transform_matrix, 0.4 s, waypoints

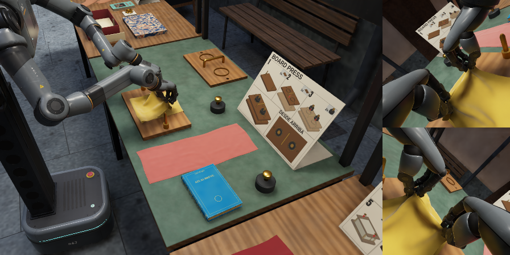R 593 -166 87, 8 5 -100, 86 51 10, 0, tips 16 47 120, 24 58 124, 6 58 123, -13 54 121. L 564 -59 93, 10 -3 -99, -96 27 -10, 0, tips 16 -38 124, 24 -51 125, 6 -51 125, -13 -48 121. Base. Camera 377 -1291 899, 21 73 -65, 96 -29 -1
right matrix: -0.508 0.857 0.084 0.593 0.861 0.506 0.048 -0.166 -0.001 0.097 -0.995 0.087; gripper: 0.000; thumb: 0.016 0.047 0.120; index: 0.024 0.058 0.124; middle: 0.006 0.058 0.123; ring: -0.013 0.054 0.121
left matrix: -0.271 -0.957 0.101 0.564 -0.962 0.270 -0.025 -0.059 -0.003 -0.104 -0.995 0.093; gripper: 0.000; thumb: 0.016 -0.038 0.124; index: 0.024 -0.051 0.125; middle: 0.006 -0.051 0.125; ring: -0.013 -0.048 0.121
base: 0.000 0.000 0.000

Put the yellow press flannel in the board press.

right matrix: -0.507 0.858 0.080 0.589 0.862 0.505 0.046 -0.168 -0.001 0.092 -0.996 0.074; thumb: 0.021 0.071 0.107; index: 0.023 0.039 0.116; middle: 0.006 0.049 0.119
left matrix: -0.272 -0.958 0.092 0.561 -0.962 0.271 -0.023 -0.060 -0.003 -0.095 -0.995 0.077; thumb: 0.023 -0.076 0.104; index: 0.022 -0.027 0.113; middle: 0.006 -0.039 0.118; ring: -0.012 -0.048 0.120
base: 0.000 0.000 -0.001
